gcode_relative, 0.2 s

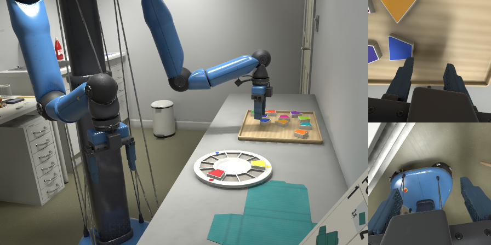R 438 -142 87, 0 0 -100, 0 -100 0, 94. L 315 534 65, 0 -1 -100, 51 -86 1, 49. Camera 1193 -393 474, -80 51 -32, 55 83 -6

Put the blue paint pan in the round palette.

T2 G91 G1 X-13.2 Y24.5 Z-1.0 A0.0 B0.1 C1.0 S49.3
